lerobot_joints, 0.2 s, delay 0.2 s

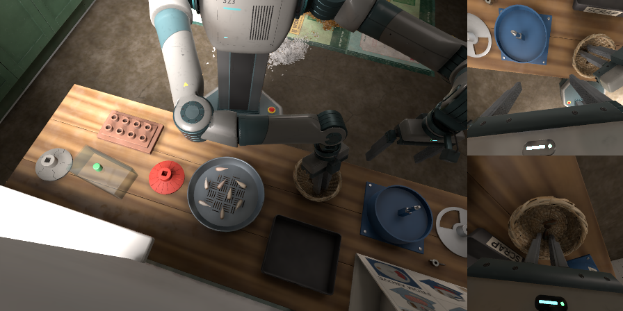R joints 80 -11 -86 82 -118 84 61, 576 263 23, 29 18 -94, -53 85 0, 21. L joints 72 64 -49 110 91 -116 43, 521 433 158, 0 0 -100, 0 -100 0, 128. Torso joints 602. Base. Camera 847 -25 851, -40 1 -91, -4 100 2
{"right_j1.pos": 80.0, "right_j2.pos": -11.1, "right_j3.pos": -85.8, "right_j4.pos": 82.0, "right_j5.pos": -118.4, "right_j6.pos": 84.3, "right_j7.pos": 60.5, "right_grip.pos": 16, "left_j1.pos": 71.9, "left_j2.pos": 64.4, "left_j3.pos": -49.0, "left_j4.pos": 110.3, "left_j5.pos": 91.0, "left_j6.pos": -115.7, "left_j7.pos": 43.4, "left_grip.pos": 100, "t1.pos": 602.0, "forward.pos": 0.0, "left.pos": 0.0, "turn_left.pos": 0.0}

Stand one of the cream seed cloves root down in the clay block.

{"right_j1.pos": 84.5, "right_j2.pos": -14.7, "right_j3.pos": -80.2, "right_j4.pos": 72.5, "right_j5.pos": -109.0, "right_j6.pos": 94.1, "right_j7.pos": 64.9, "right_grip.pos": 16, "left_j1.pos": 72.0, "left_j2.pos": 64.3, "left_j3.pos": -49.0, "left_j4.pos": 110.4, "left_j5.pos": 91.0, "left_j6.pos": -115.7, "left_j7.pos": 43.4, "left_grip.pos": 100, "t1.pos": 602.0, "forward.pos": 0.0, "left.pos": 0.1, "turn_left.pos": 0.0}
